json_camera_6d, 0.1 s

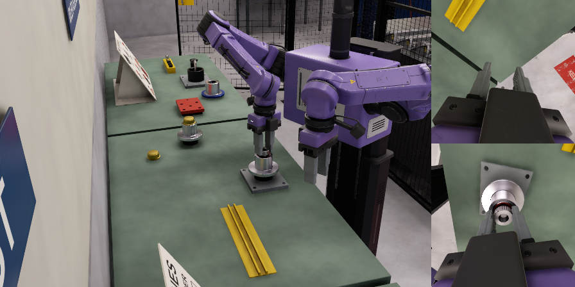R 151 17 1430, 3 90 44, -83 27 -49, 32. L 240 72 1089, 4 90 44, 67 -35 65, 42. Base. Camera 766, -4 -90 -44
{"right": {"position": [0.151, 0.017, 1.430], "rotation": [0.556, 0.350, -0.754, -0.830, 0.268, -0.488], "gripper": 0.032}, "left": {"position": [0.240, 0.072, 1.089], "rotation": [-0.738, -0.273, 0.617, 0.674, -0.347, 0.652], "gripper": 0.042}, "base": [0.000, 0.000, 0.000]}

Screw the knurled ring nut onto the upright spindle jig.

{"right": {"position": [0.150, 0.018, 1.431], "rotation": [0.553, 0.352, -0.756, -0.833, 0.267, -0.485], "gripper": 0.022}, "left": {"position": [0.240, 0.073, 1.089], "rotation": [-0.738, -0.272, 0.617, 0.674, -0.347, 0.652], "gripper": 0.042}, "base": [0.000, 0.000, 0.000]}
